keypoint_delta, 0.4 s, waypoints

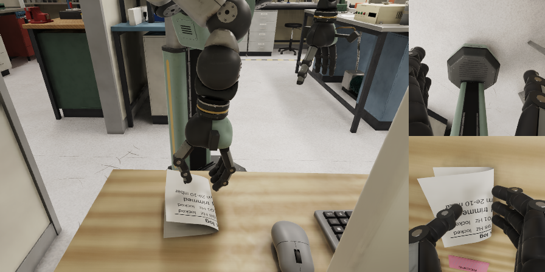R -8 346 443, -14 99 -2, 98 14 15, 39, tips 0 -29 145, 23 28 147, 0 28 147, -23 28 147. L 330 226 787, 0 100 0, -74 0 -68, 126, tips 0 76 145, 23 -74 147, 0 -74 147, -23 -74 147. Camera 1149, 0 49 87, 100 1 0

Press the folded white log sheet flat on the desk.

R487531513499498501490500499t500500500i500499500m500499500r500500500 L499500499
